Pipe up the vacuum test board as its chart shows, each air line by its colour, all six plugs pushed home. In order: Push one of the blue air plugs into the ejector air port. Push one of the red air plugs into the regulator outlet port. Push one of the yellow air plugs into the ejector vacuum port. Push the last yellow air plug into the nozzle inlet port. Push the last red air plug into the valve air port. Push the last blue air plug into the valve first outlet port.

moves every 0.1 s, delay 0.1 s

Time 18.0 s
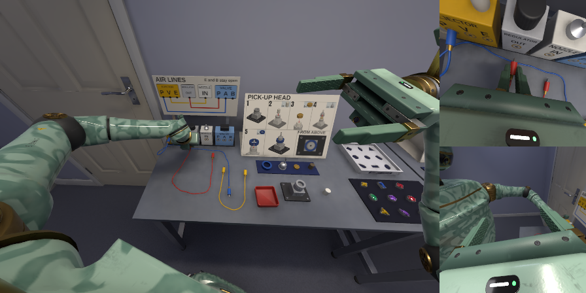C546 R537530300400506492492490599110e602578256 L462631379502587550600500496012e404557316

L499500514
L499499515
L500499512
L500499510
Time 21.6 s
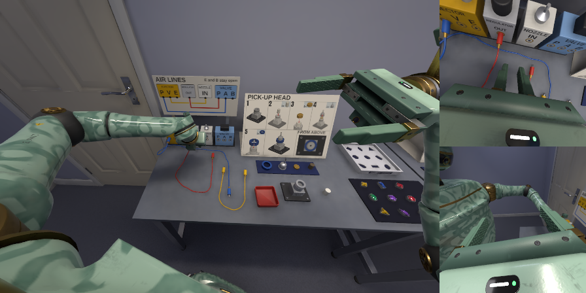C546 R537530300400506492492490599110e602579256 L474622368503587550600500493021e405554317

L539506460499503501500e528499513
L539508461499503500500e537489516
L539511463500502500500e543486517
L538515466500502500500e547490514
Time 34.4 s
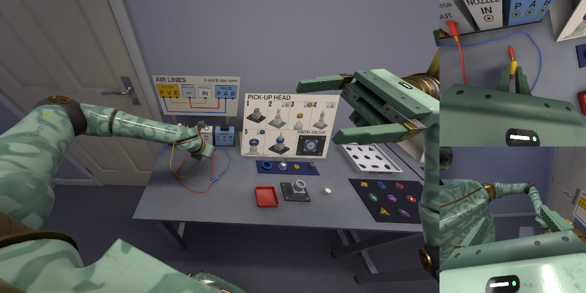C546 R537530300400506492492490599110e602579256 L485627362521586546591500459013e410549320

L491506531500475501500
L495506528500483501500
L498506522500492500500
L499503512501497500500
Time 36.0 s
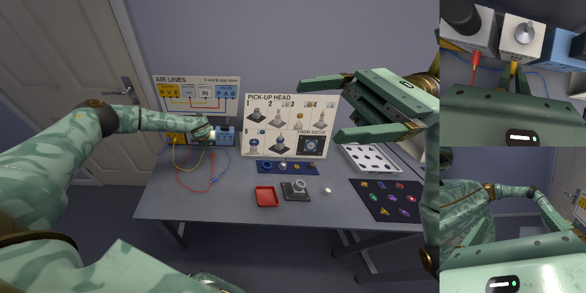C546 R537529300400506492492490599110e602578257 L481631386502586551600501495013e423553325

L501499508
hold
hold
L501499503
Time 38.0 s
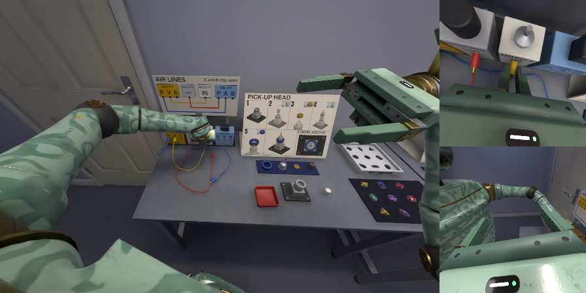C546 R537529300400506492492490599110e602578256 L481631386502585552600500495013e423553324

hold
hold
hold
L499497498
L500488491
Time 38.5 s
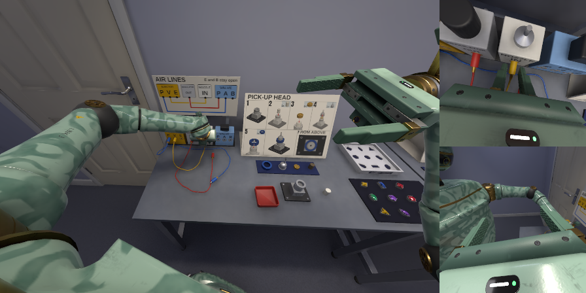C546 R537529300400506492492490599110e602578256 L481631386502585552600500495025e423553324

L501479482
L505474469
L510478458499499500500
L517493453
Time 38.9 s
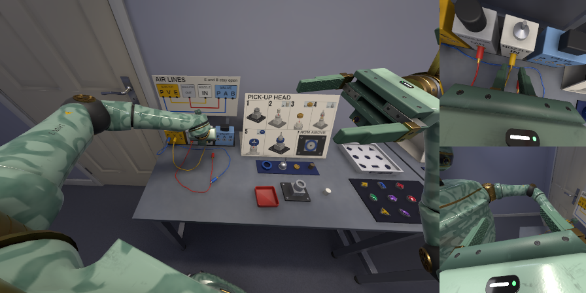C546 R537529300400506492492490599110e602578256 L482624379502585553600500495025e419549324

L519508457499499501508
L515518475499499501500
L508520492499499500500
L503513500
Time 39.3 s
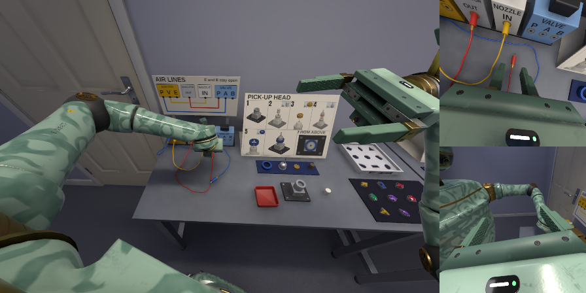C546 R537529300400506492492490599110e602578256 L488625364501585552600501497033e422549325

hold
hold
L500499499
hold
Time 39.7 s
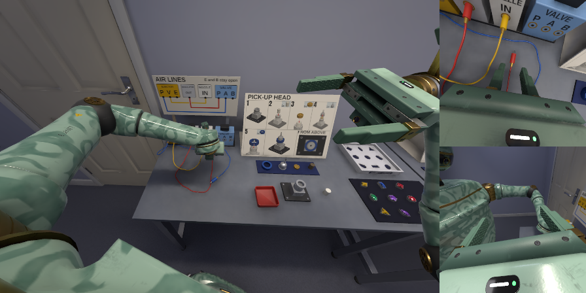C546 R537529300400506492492490599110e602578256 L489628364501586551600500497033e423552325

hold
L504500508500500500490
L508503516e512500503
L508510519
L505515518
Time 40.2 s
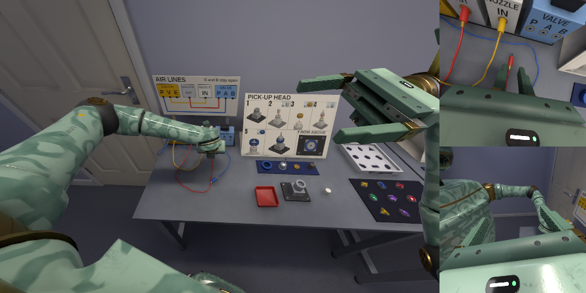C546 R537529300400506492492490599110e602578256 L491629367501586551600500497023e426552325

L501519513
L498518508
L494512500
L491504494
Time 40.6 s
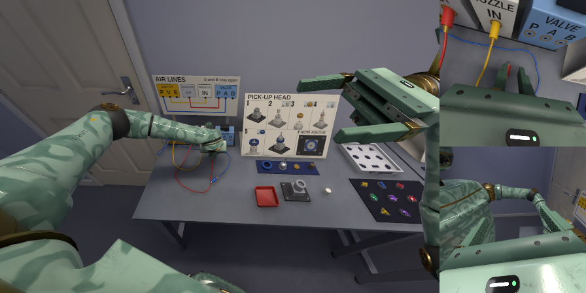C546 R537529300400506492492490599110e602578256 L492636373501586551600500497023e429556325

L492500493
hold
hold
hold
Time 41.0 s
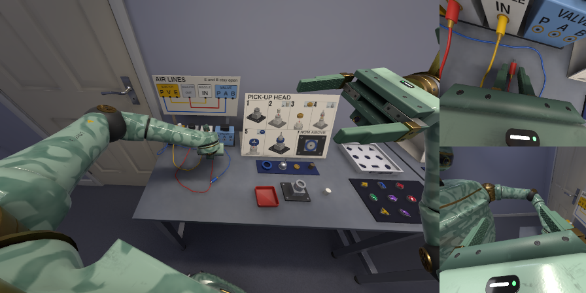C546 R537529300400506492492490599110e602578256 L489637371501586551600500497023e427557325

L500504499
L500508499
L500510499
L500508500
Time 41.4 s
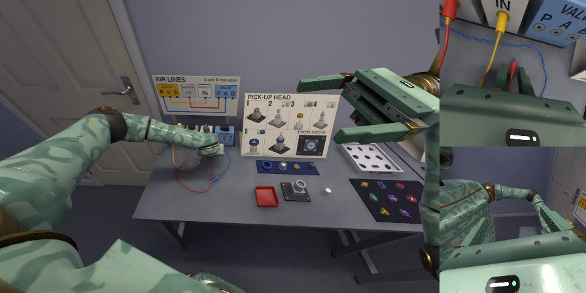C546 R537529300400506492492490599110e602578256 L489639371501586551600500497023e427558324

L500504499
L500501499
hold
L500500500500500500478
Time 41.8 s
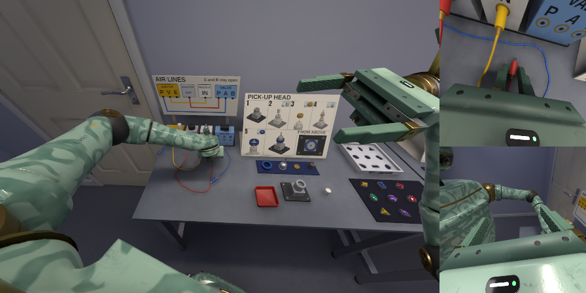C546 R537529300400506492492490599110e602578256 L489641371501586551600500497023e428559324

hold
hold
hold
hold
hold
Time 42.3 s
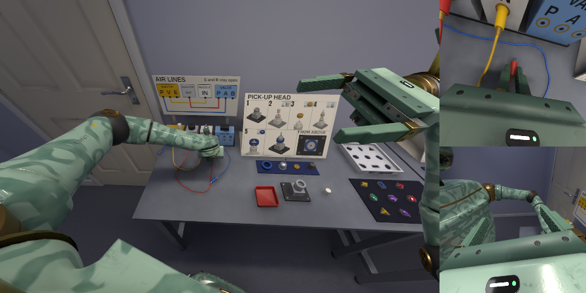C546 R537529300400506492492490599110e602578256 L489641371501586551600500497012e428559324

L500489500
L502478502
L507471507500501500500
L512472512
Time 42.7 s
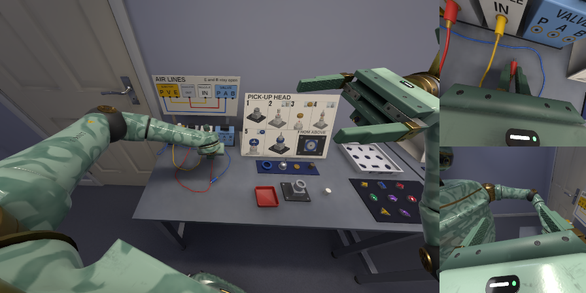C546 R537529300400506492492490599110e602578256 L490636371502586551600500497012e427557325

L515482515
L514495515
L508500509501500500500
L503500503
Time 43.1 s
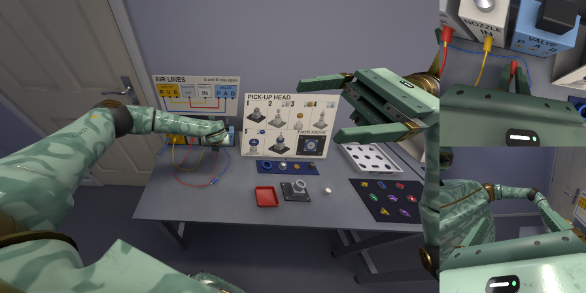C546 R537529300400506492492490599110e602578256 L496630377502586551600501496012e431554326

hold
hold
L500500506
L500501513
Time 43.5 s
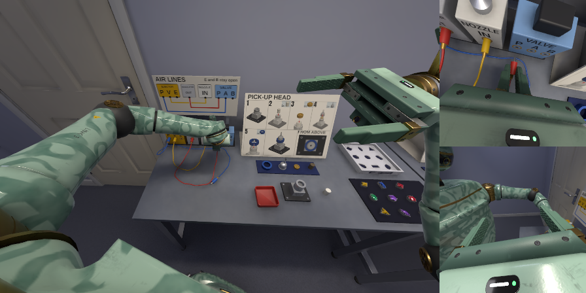C546 R537529300400506492492490599110e602578256 L496630378502586552600500496012e433554326

L501500515
L501500512
L500499510
L500499509
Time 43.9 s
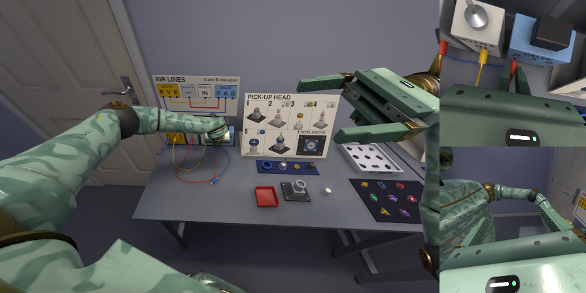C546 R537529300400506492492490599110e602578256 L496631384501586551600501496013e435555326

L500499511
L501499512
L500499511
Le502497501
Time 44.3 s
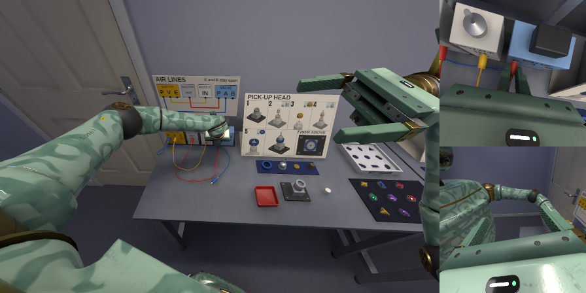C546 R537529300400506492492490599110e602578257 L496631386501586550600501496012e437556327

hold
hold
L500499503
L500499500
